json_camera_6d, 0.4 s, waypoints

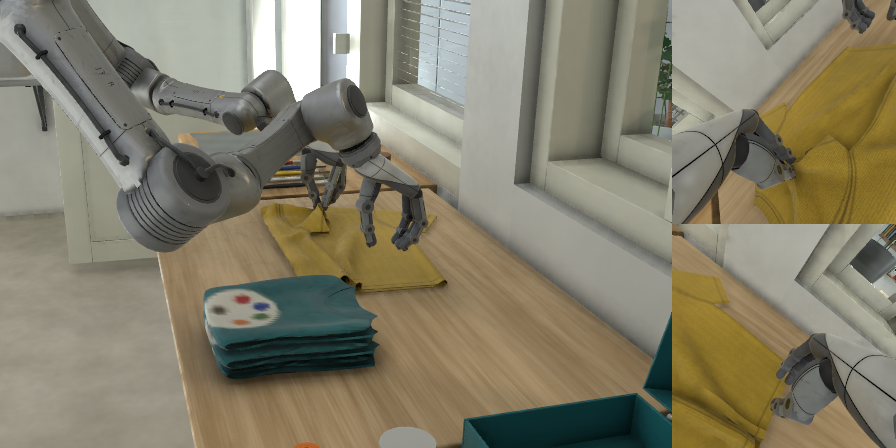R 78 22 1313, -11 95 30, 96 2 29, 29, tips 15 29 134, 25 73 135, 7 73 135, -11 74 132. L -25 -44 1605, -1 94 33, -100 -4 7, 0, tips 17 -40 135, 26 -53 135, 6 -53 136, -11 -51 131. Base. Camera 532, 1 -94 -33
{"right": {"position": [0.078, 0.022, 1.313], "rotation": [-0.272, -0.319, 0.908, 0.956, 0.015, 0.292], "gripper": 0.029, "thumb": [0.015, 0.029, 0.134], "index": [0.025, 0.073, 0.135], "middle": [0.007, 0.073, 0.135], "ring": [-0.011, 0.074, 0.132]}, "left": {"position": [-0.025, -0.044, 1.605], "rotation": [-0.074, 0.333, -0.940, -0.997, -0.035, 0.066], "gripper": 0.000, "thumb": [0.017, -0.040, 0.135], "index": [0.026, -0.053, 0.135], "middle": [0.006, -0.053, 0.136], "ring": [-0.011, -0.051, 0.131]}, "base": [0.000, 0.000, 0.000]}

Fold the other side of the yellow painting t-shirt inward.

{"right": {"position": [0.078, 0.022, 1.313], "rotation": [-0.272, -0.319, 0.908, 0.956, 0.015, 0.292], "gripper": 0.029, "thumb": [0.015, 0.028, 0.134], "index": [0.025, 0.073, 0.135], "middle": [0.006, 0.074, 0.135], "ring": [-0.011, 0.074, 0.131]}, "left": {"position": [-0.021, -0.036, 1.607], "rotation": [-0.074, 0.332, -0.940, -0.997, -0.035, 0.066], "gripper": 0.000, "thumb": [0.020, -0.064, 0.126], "index": [0.021, -0.041, 0.130], "middle": [0.006, -0.047, 0.133], "ring": [-0.011, -0.051, 0.131]}, "base": [0.000, 0.000, 0.000]}
